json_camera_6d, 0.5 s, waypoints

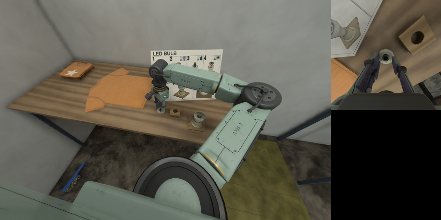R -27 -18 664, 0 63 78, 60 62 -50, 32. Base. Camera 541, 0 -63 -78
{"arm": {"position": [-0.027, -0.018, 0.664], "rotation": [0.800, -0.467, 0.376, 0.599, 0.623, -0.502], "gripper": 0.032}, "base": [0.000, 0.000, 0.000]}

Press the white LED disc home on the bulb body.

{"arm": {"position": [-0.026, -0.010, 0.673], "rotation": [0.801, -0.467, 0.375, 0.599, 0.624, -0.502], "gripper": 0.029}, "base": [0.000, 0.000, 0.000]}
